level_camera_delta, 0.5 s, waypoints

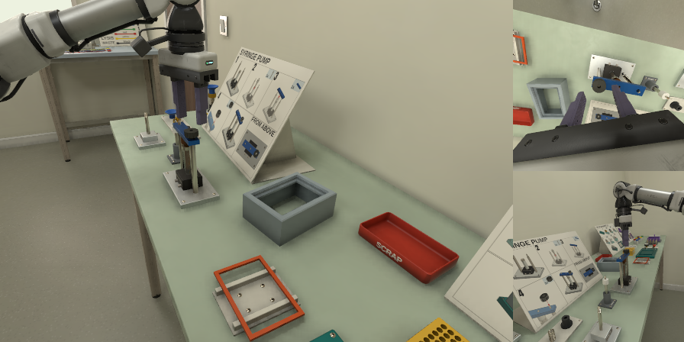R -124 202 603, 0 100 0, -80 0 60, 48. Base. Camera 397, 2 48 88, 100 -3 0

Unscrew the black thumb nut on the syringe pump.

R498532500500528500490 B500500500
